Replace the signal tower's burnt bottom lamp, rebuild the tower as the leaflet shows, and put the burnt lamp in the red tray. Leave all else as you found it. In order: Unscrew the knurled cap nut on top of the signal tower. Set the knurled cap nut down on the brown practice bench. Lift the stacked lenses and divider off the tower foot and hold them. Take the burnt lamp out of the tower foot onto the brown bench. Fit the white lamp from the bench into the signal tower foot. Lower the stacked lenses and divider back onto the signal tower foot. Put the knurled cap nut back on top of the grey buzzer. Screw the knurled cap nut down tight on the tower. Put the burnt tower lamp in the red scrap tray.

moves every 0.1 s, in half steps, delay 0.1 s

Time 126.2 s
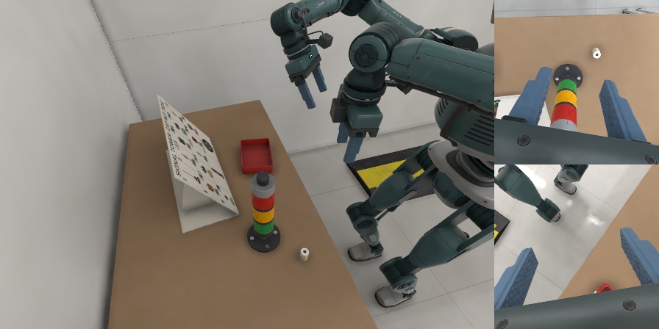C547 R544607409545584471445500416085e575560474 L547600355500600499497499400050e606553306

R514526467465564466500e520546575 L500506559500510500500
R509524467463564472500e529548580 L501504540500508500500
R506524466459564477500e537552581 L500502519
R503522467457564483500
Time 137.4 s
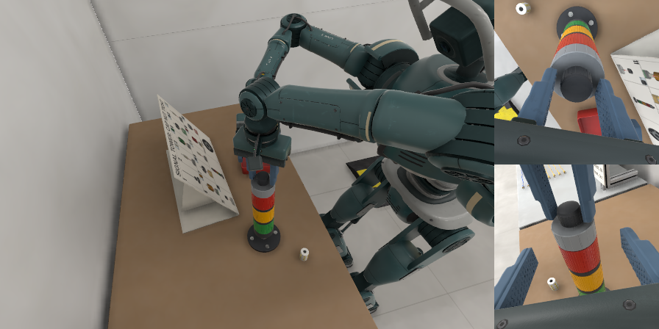C547 R501618364502530405400500498085e533585482 L503618350500600501412500548041e559549302

L500500500500602500500
L500502500500602500500e492518486
L500502500500602500500
L500500500502600500500
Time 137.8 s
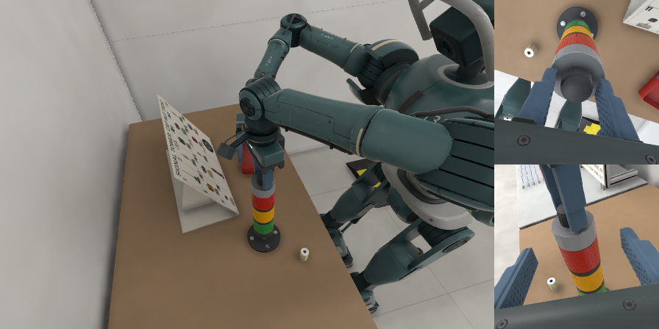C547 R501618364502530405400500498085e533585482 L503619350500600500471500596041e556554298

L500500498502600500500
L500500500500602500500
L500500500500602500500
L500500500500602500500e493518493
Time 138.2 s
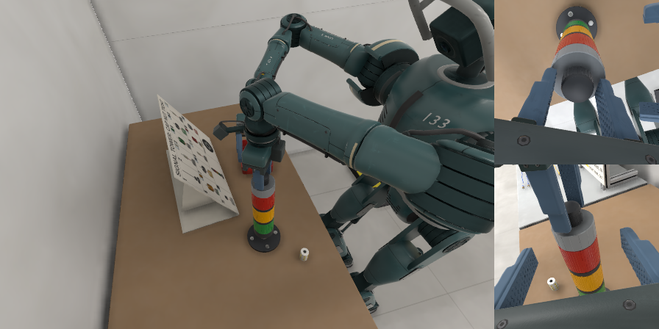C547 R501618364502530405400500498085e533585482 L503618350500600500546500589041e554559295

L500500500502602500500
L500500500500602500500
L500500500500602500500
L500502500500602498500e492516497
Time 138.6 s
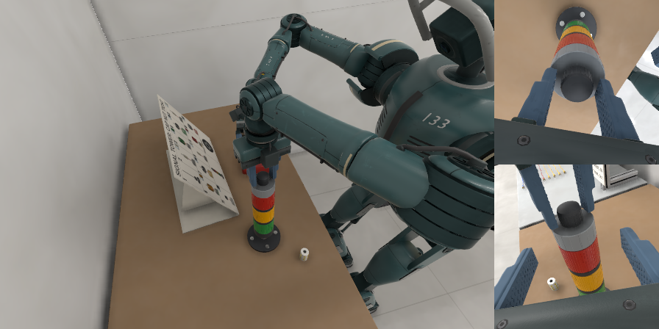C547 R501618364502530405400500498085e533585482 L503618350500600500595500531041e553564293

L500502500500602498500
L500500500502602500500
L500500500502602500500
L500500500500600500500
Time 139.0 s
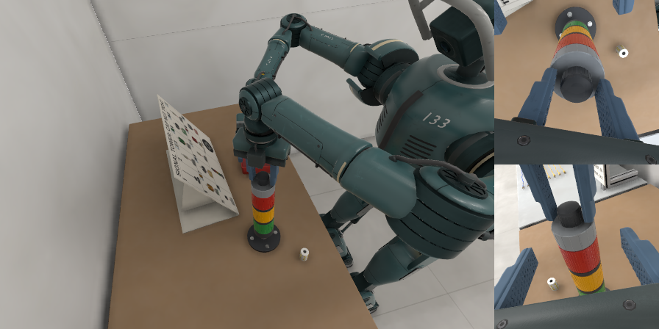C547 R501618364502530404400500498085e533585482 L503618350500600500590500456041e551568292

L500500500500600500500
L500500500500602500500e496510499
L500500500500602500500
L500500500500602500500
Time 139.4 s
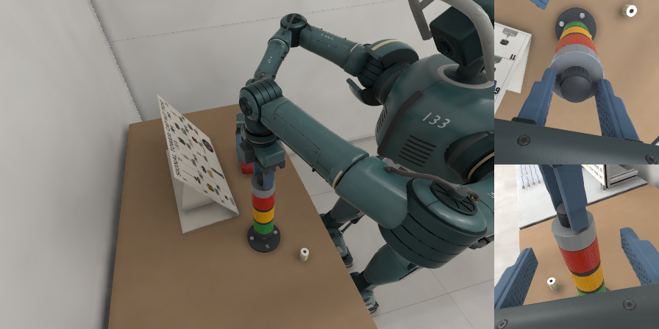C547 R501618364502530405400500498085e533585482 L503618350500600500533500406041e550571291

L500500500500602500500
L500502500500596500500
L500502500500560500500
L500500500
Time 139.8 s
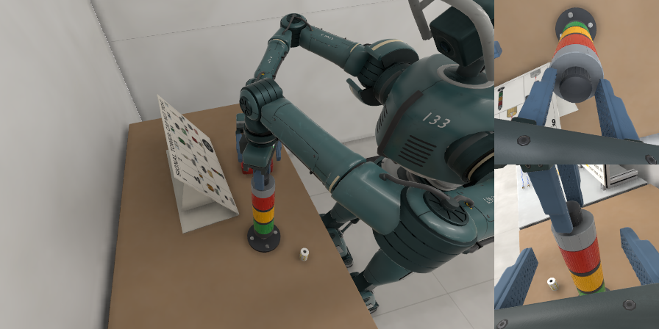C547 R501618364502530405400500498085e533585482 L503619350500600500459500409041e549575291

hold
hold
L500500500500500498482
hold
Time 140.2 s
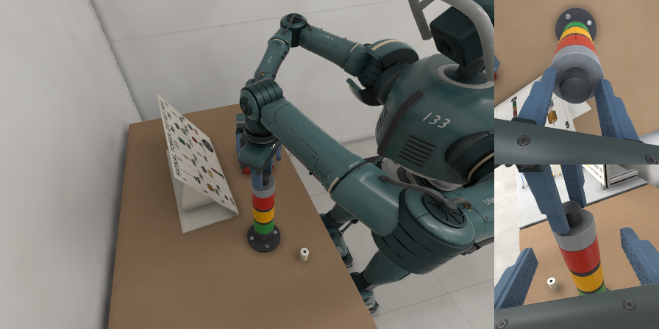C547 R501618364502530404400500498085e533585482 L503618350500600500452500413041e549575291

hold
hold
hold
hold
L500500500500476502500
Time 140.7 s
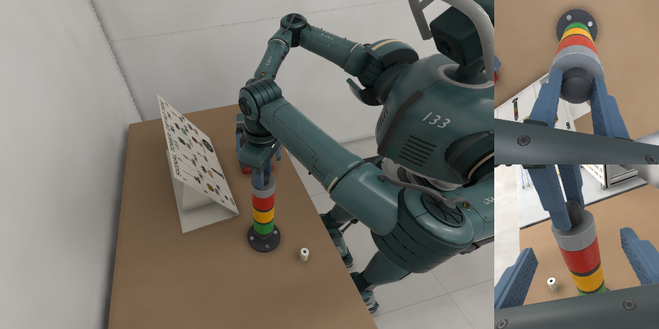C547 R501618364502530404400500498085e533585482 L503618350501600500451500413029e549575291

L500500500500432502500e506484499
L500500500500402500500
L500500498498394500500
L500500498498394500500
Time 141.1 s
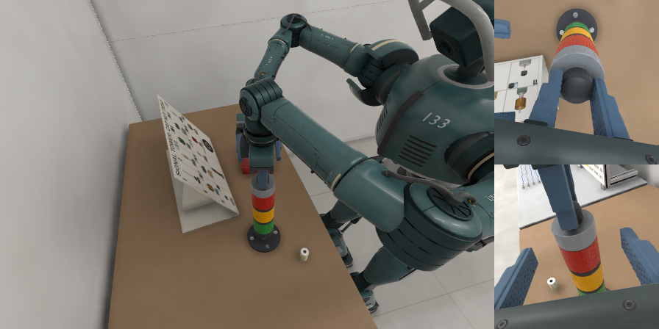C547 R501618364502530404400500498085e533585482 L503618350500600500503500400029e549573291

L500500498498392500500
L500500498498392500500e507476505
L500500498498392500500
L500500498498392500500
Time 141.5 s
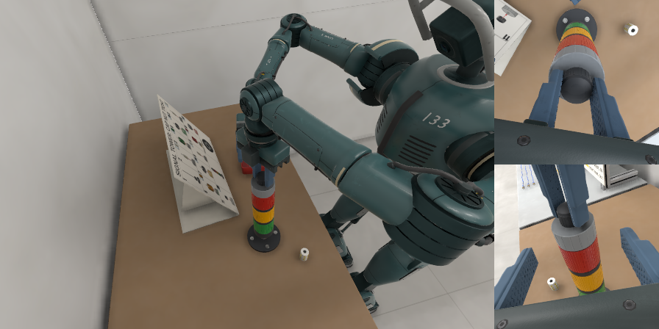C547 R501618364502530404400500498085e533585482 L503618350500600501575501434029e551569291

L500500498498394498500
L500500498498394498500
L500498498498392498500
L500498498498392498500e508474512
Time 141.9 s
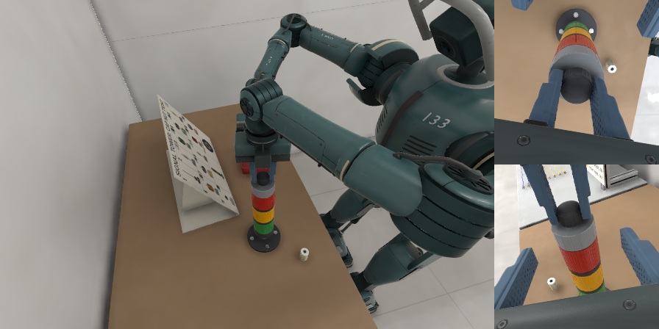C547 R501618364502530404400500498085e533585482 L503618350499600501600501509029e552566292

L500498498498392498500
L500498498498392498500
L500498498498392498500
L500498498498392498500
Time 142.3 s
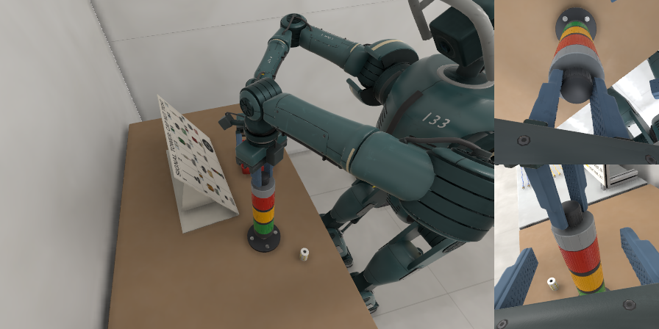C547 R501618364502530404400500498085e533585482 L503618350500600500561500579029e554561294

L500498500498392500500e512472514
L500498500498394500500
L500498500498394500500
L500498500498392500500
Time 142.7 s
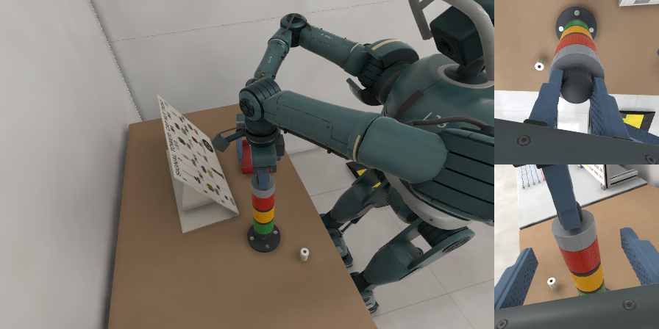C547 R501618364502530404400500498085e533585482 L503618350500600500484500599029e556556296

L500498500498392500500e515472521
L500498500498392500500
L500498500498394500500
L500498500498394500500
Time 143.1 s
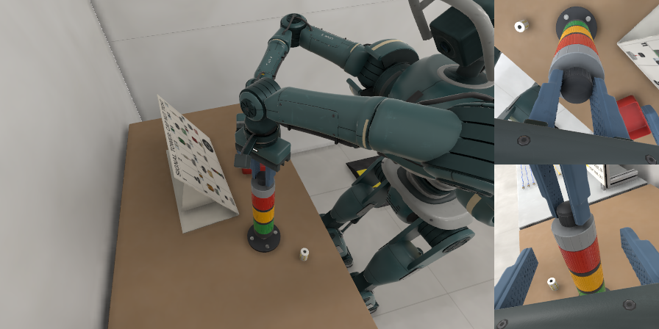C547 R501618364502530405400500498085e533585482 L503618350500600501417499556029e558551300

L500498500498392498500
L500498500498392498500e515474533
L500498502498394500500
L500498502498416500500
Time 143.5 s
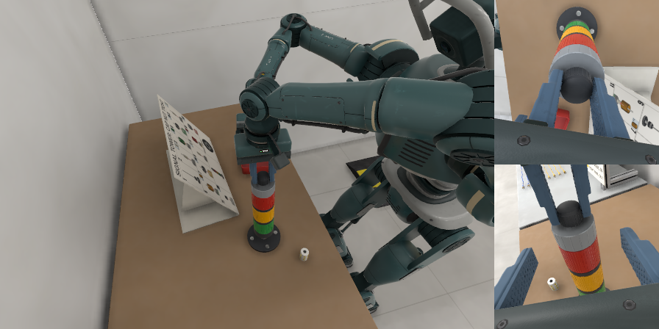C547 R501618364502530405400500498085e533585482 L503618349500600500402500478029e561545306

L500498502500460500500
hold
hold
L500498502500502500512
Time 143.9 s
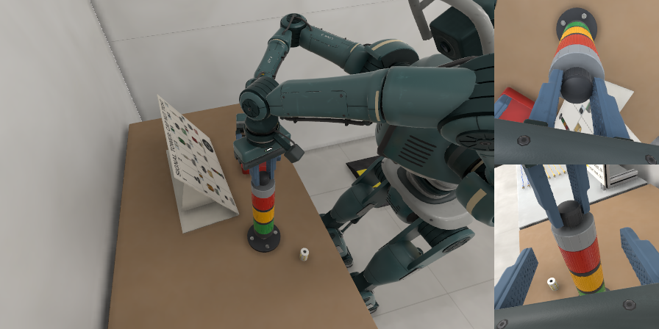C547 R501618364502530405400500498085e533585482 L503618349500600500412500452029e563543309

L500498500
hold
hold
L500500500500506500500
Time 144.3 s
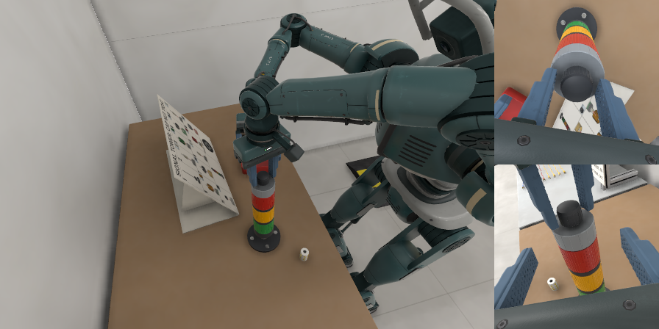C547 R501618364502530404400500498085e533585482 L503618350500600500412500452041e563543309

L500500500500544500500
L500500500500586500500
L500502498500606500500
L500502498500608498500
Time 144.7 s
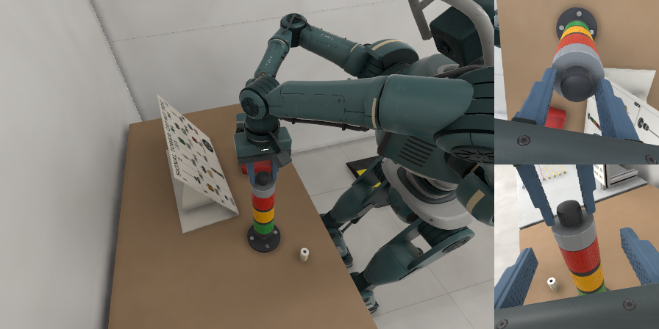C547 R501618364502530405400500498085e533585482 L503618350500600500400500494041e561545306

L500500500500608498500
L500500500502606500500
L500500500502606500500
L500500500500608500500e491520484
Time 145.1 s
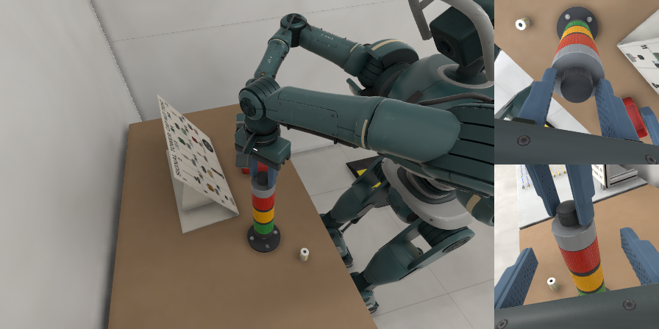C547 R501618364502530405400500498085e533585482 L503618349500600500428500569041e558551300

L500502500500608500500
L500502500500606500500
L500500500502606500500
L500500500502608500500
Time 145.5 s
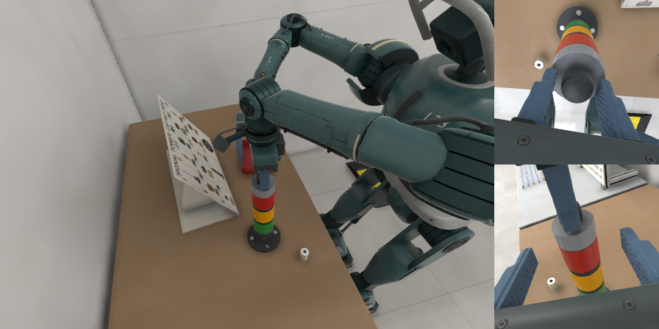C547 R501618364502530404400500498085e533585482 L503618350500600500500500600041e556556297

L500500500500608500500e493520491
L500500500500608500500
L500500500500608500500
L500500500502606500500
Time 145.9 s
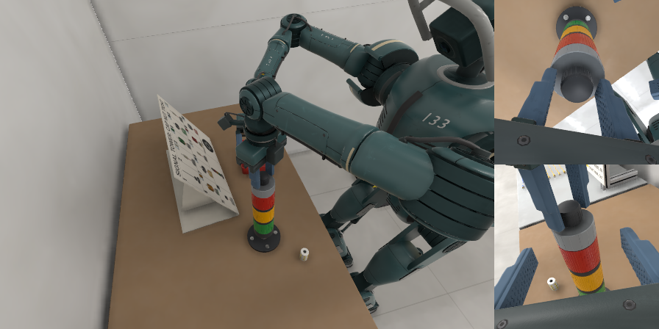C547 R501618364502530404400500498085e533585482 L503618350500600500574500567041e554561294

L500502500502608500500e493516493
L500502500500608500500
L500500500500608500500
L500500500500608500500
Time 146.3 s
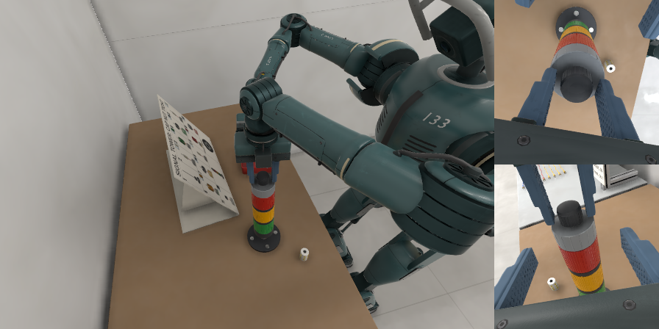C547 R501618364502530404400500498085e533585482 L503618350500600500600500492041e552565292

L500500498500606500500
L500500500500608498500
L500500500500608498500e496514497
L500500500500608500500
